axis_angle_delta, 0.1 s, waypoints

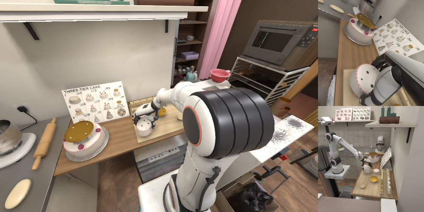R 505 54 996, 0 0 -100, 61 79 0, 105, tips 21 4 176, 30 130 178, 6 130 179, -18 126 172, -40 128 155. Base. Camera 20 127 1599, 70 -26 -66, -35 -94 0

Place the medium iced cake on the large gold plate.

position: 0.6 5.6 3.9; rotation: 0.79 -0.60 -0.07 0.3; gripper: 9.0; thumb: 0.0 0.9 0.0; index: -0.1 -0.5 0.1; middle: 0.0 -0.4 0.0; ring: 0.0 0.0 0.0; little: 0.0 0.0 0.0
base: 0.0 -0.1 0.0
